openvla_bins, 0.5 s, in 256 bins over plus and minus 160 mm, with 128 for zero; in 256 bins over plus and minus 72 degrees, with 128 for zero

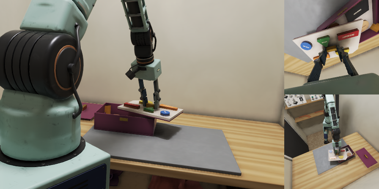R 35 30 1012, 12 82 55, -87 -17 45, 39. Camera 397, 7 -97 -24

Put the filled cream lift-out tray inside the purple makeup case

63 120 141 130 97 121 51
